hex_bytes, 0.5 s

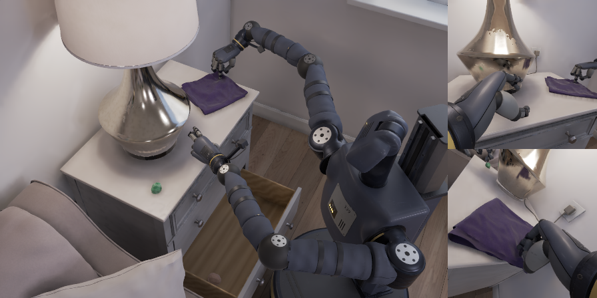R -6 1242 1487, -25 95 -17, -79 -31 -52, 0, tips 21 44 81, 17 47 124, 6 44 74, -10 40 66, -22 39 59. L -48 1199 1096, 2 60 80, 82 44 -36, 58, tips 11 -22 124, 22 -104 125, 4 -87 125, -10 -43 56, -22 -42 51. Camera 2007, 1 75 66, 100 -1 0

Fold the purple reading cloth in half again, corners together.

80C7EC858800800800FFF8008008007FF81A804800800800800800800800800800800800800800800800650800800800800800800800800800800800800800800800
